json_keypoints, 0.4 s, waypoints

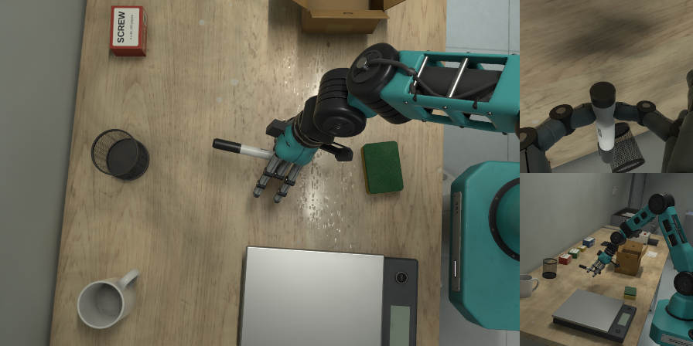R 505 -75 89, 38 23 -90, 10 95 29, 11, tips 0 -15 107, 19 69 121, 0 11 109, -19 70 120. Camera 519 59 985, 1 -12 -99, -100 -6 0
{"arm": {"points": [459.2, -102.4, 196.3, 503.2, -89.3, 84.4, 506.2, -60.1, 93.2], "thumb": [0.0, -14.9, 107.4], "index": [19.3, 69.0, 120.6], "middle": [0.0, 10.6, 109.0], "ring": [-19.3, 70.4, 120.3]}}

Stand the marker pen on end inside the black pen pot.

{"arm": {"points": [528.8, -112.8, 223.7, 585.0, -90.4, 119.5, 594.9, -76.4, 129.8], "thumb": [0.0, -1.8, 100.0], "index": [19.3, 68.7, 120.8], "middle": [0.0, -10.9, 92.9], "ring": [-19.3, 74.3, 117.2]}}
